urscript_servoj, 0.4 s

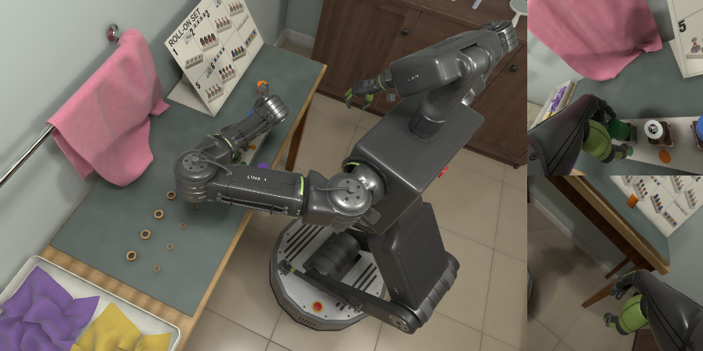R joints 31 91 -80 113 -120 8 -172, 317 -382 716, 0 0 -100, 87 49 0, 33, tips 15 23 124, 23 71 125, 6 71 125, -10 41 66, -21 39 60. L joints 92 39 -102 126 59 -106 134, 415 185 890, 0 0 -100, -65 -76 0, 36, tips 15 -12 125, 15 -81 125, 6 -44 74, -10 -40 66, -21 -39 60. Torso joints 374. Base. Camera -45 611 1836, 31 -39 -87, -71 -70 6
servoj([0.5463, 1.5920, -1.4004, 1.9733, -2.0942, 0.1482, -2.9933]) # right
rq_move(168) # right
set_thumb([0.015, 0.023, 0.124]) # right
set_index([0.023, 0.071, 0.125]) # right
set_middle([0.006, 0.071, 0.125]) # right
set_ring([-0.010, 0.041, 0.066]) # right
set_little([-0.021, 0.039, 0.060]) # right
servoj([1.6081, 0.6852, -1.7847, 2.1919, 1.0302, -1.8576, 2.3421]) # left
rq_move(161) # left
set_thumb([0.015, -0.012, 0.125]) # left
set_index([0.015, -0.081, 0.125]) # left
set_middle([0.006, -0.044, 0.074]) # left
set_ring([-0.010, -0.040, 0.066]) # left
set_little([-0.021, -0.039, 0.060]) # left
set_torso([0.374])
set_base([0.000, 0.000, 0.0000])

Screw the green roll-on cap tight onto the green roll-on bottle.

servoj([0.5483, 1.6021, -1.3946, 1.9838, -2.0729, 0.1541, -3.0100]) # right
set_index([0.024, 0.070, 0.125]) # right
set_middle([0.006, 0.071, 0.126]) # right
set_ring([-0.010, 0.041, 0.065]) # right
set_little([-0.021, 0.039, 0.059]) # right
servoj([1.6387, 0.6810, -1.8053, 2.1924, 1.0513, -1.8442, 2.3489]) # left
rq_move(172) # left
set_thumb([0.015, -0.017, 0.125]) # left
set_index([0.015, -0.076, 0.125]) # left
set_ring([-0.010, -0.040, 0.065]) # left
set_torso([0.370])
set_base([0.000, 0.000, -0.0003])
